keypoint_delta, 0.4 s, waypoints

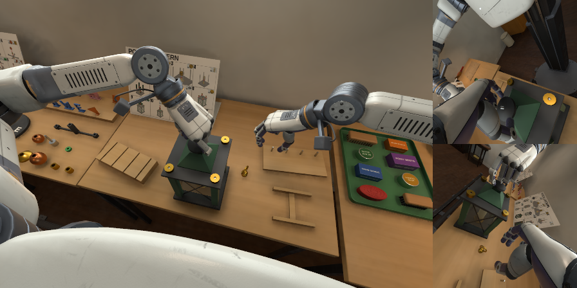R 163 464 320, -1 100 -1, -90 0 44, 42, tips 15 18 124, 23 75 126, 6 75 125, -10 40 66, -21 39 60. L -55 423 294, 6 99 12, -72 -4 69, 34, tips 18 -14 110, 16 -81 114, 6 -45 63, -10 -43 56, -22 -42 51. Base. Head 14 55. Camera 1452, 0 82 57, 100 0 0

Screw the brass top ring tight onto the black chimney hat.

R465587509503499504499499496t500501500i500500500m500500500r500500499l500500499 L500478499496500504503501499t497503502i500499499m500502508r500502506l501502505 B500500500
